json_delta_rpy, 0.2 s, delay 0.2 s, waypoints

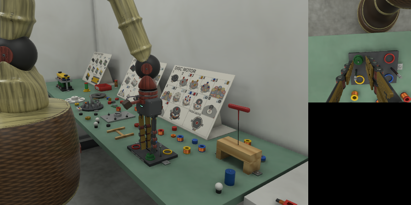R 415 -206 61, 0 0 -100, -13 99 0, 36. Base. Camera 98 -934 449, 40 87 -28, 91 -42 -1

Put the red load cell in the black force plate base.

{"arm": {"position": {"x": 4.9, "y": 28.0, "z": 24.7}}, "base": {"forward": 0.0, "left": -0.4, "turn_left": 0.0}}
